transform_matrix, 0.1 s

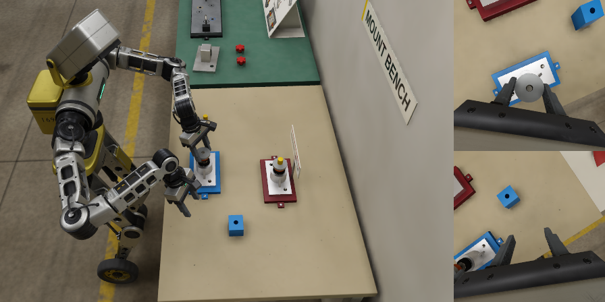R 435 -362 168, 29 -11 -95, -35 -94 0, 60. L 459 -109 125, 26 -16 -95, -55 -83 -1, 53. Base. Camera 566 -1104 1319, -1 64 -76, 100 1 -1
right matrix: 0.891 -0.346 0.293 0.435 -0.330 -0.938 -0.107 -0.362 0.312 -0.002 -0.950 0.168; gripper: 0.060
left matrix: 0.793 -0.554 0.256 0.459 -0.530 -0.833 -0.161 -0.109 0.302 -0.008 -0.953 0.125; gripper: 0.053
base: 0.000 0.000 0.000

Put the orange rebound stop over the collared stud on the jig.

right matrix: 0.891 -0.345 0.294 0.435 -0.328 -0.938 -0.107 -0.362 0.313 -0.001 -0.950 0.168
left matrix: 0.792 -0.553 0.257 0.459 -0.529 -0.833 -0.163 -0.108 0.304 -0.007 -0.953 0.111; gripper: 0.043
